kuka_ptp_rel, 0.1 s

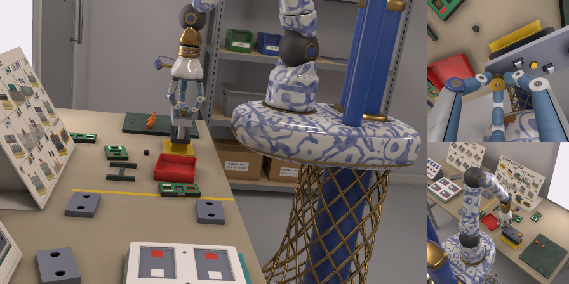R joints -21 16 -26 137 14 29 133, 364 -17 124, 0 0 -100, -87 -50 0, 20, tips 0 -18 147, 16 9 146, -15 9 146. Torso joints 577. Base. Camera 570 1261 426, -22 -93 -29, -97 20 12

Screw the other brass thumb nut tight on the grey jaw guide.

PTP_REL {A1 0.18, A2 -0.04, A3 0.23, A4 0.01, A5 -0.17, A6 -0.02, A7 -0.88}
GRIP(5.6)
SET_thumb({thumb_x 0.0, thumb_y -4.0, thumb_z 2.0})
SET_index({index_x 5.0, index_y 3.0, index_z 3.0})
SET_middle({middle_x -4.0, middle_y 4.0, middle_z 3.0})
